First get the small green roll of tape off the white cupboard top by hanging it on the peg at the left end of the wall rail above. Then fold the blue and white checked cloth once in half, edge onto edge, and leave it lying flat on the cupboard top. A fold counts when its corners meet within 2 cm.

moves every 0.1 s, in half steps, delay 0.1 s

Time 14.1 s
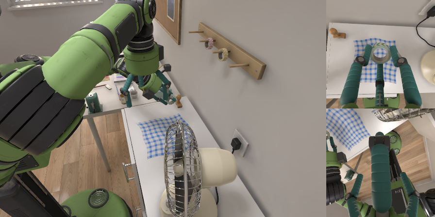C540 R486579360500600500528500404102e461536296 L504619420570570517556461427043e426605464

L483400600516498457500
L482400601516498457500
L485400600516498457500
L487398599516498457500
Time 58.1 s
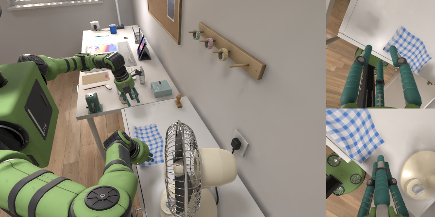C540 R482657364534586538592461505030e473579279 L459646442520598507596482479043e395611480

R457456470500500500517e481474467
R466466475
R480480485
hold
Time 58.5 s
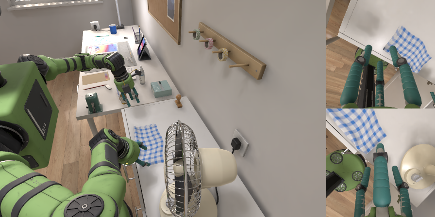C540 R475650359535585539592460505060e471575274 L458646442520598507596482479043e395611480

hold
hold
hold
hold
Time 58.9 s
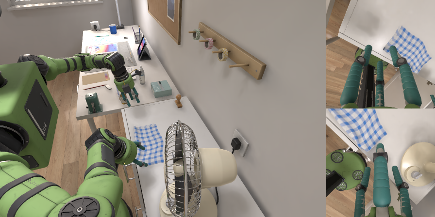C540 R475649359535586538592461505060e470575274 L459646442520598507596482479043e395611480

hold
hold
hold
hold
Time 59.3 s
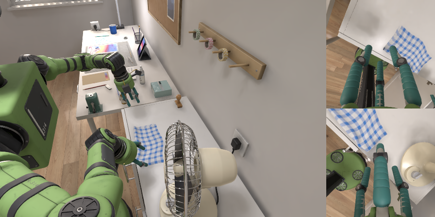C540 R475649359535586538592461505060e470575274 L459646442520598507596482479043e395611480

hold
hold
hold
hold
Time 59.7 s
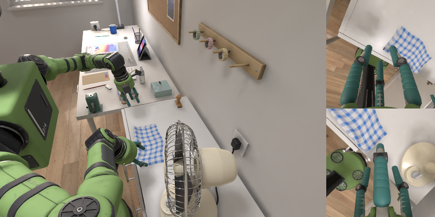C540 R475649359535586538592461505060e470575274 L459646442520598507596482479043e395611480

done
